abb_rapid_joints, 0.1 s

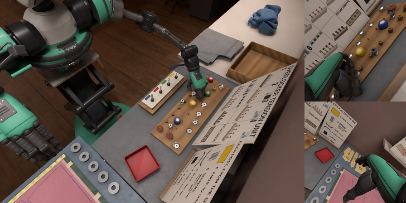R joints 89 75 -47 123 -101 93 -137, 451 -281 1122, 0 0 -100, 100 0 0, 96, tips 15 -12 123, 21 106 124, 4 106 125, -13 107 122, -28 104 102. L joints 40 53 -34 89 61 -55 -3, 585 316 806, 1 -1 -100, -94 35 -1, 22, tips 16 -21 106, 17 -73 108, 6 -44 74, -10 -40 66, -21 -39 60. Torso joints 229. Base. Camera 793 -237 1525, -39 43 -81, 76 65 -3
T_ROB_R: MoveAbsJ [88.5,75.2,-47.1,122.8,-100.5,93.4,-137.0], vmax, fine, tool0;
T_ROB_R: g_MoveTo 96.0;
T_ROB_R: Set_thumb [15.0,-12.0,123.1];
T_ROB_R: Set_index [21.1,105.7,124.2];
T_ROB_R: Set_middle [4.0,106.2,125.3];
T_ROB_R: Set_ring [-12.5,106.7,121.6];
T_ROB_R: Set_little [-28.1,104.4,102.2];
T_ROB_L: MoveAbsJ [40.0,53.4,-33.8,88.6,61.2,-55.2,-2.7], vmax, fine, tool0;
T_ROB_L: g_MoveTo 22.2;
T_ROB_L: Set_thumb [16.5,-20.9,106.3];
T_ROB_L: Set_index [16.7,-72.6,107.5];
T_ROB_L: Set_middle [6.3,-43.6,74.0];
T_ROB_L: Set_ring [-9.9,-40.0,66.3];
T_ROB_L: Set_little [-21.3,-39.0,59.5];
Set_torso [228.8];
Set_base [0.0,0.0,0.0];

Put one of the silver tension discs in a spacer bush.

T_ROB_R: Set_thumb [14.9,-11.9,123.1];
T_ROB_L: MoveAbsJ [40.0,53.4,-33.8,88.5,61.2,-55.2,-2.8], vmax, fine, tool0;
T_ROB_L: g_MoveTo 15.6;
T_ROB_L: Set_thumb [17.0,-25.0,106.3];
T_ROB_L: Set_index [16.7,-67.5,107.5];
T_ROB_L: Set_middle [6.3,-43.6,74.1];
T_ROB_L: Set_little [-20.6,-39.0,59.2];
Set_base [0.0,0.1,0.0];
